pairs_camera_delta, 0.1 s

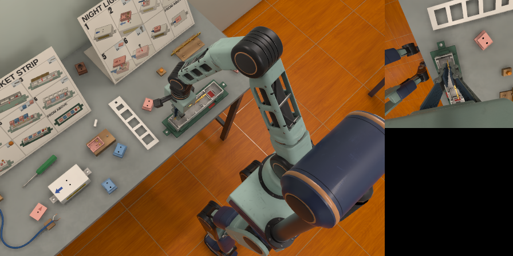R -51 -50 1531, -7 38 92, -68 -70 23, 6. Base. Camera 1467, 6 -36 -93

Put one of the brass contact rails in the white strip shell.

position x=+0 y=+0 z=+2 grip=-6 | base forward=+0 left=+0 turn_left=+0.0
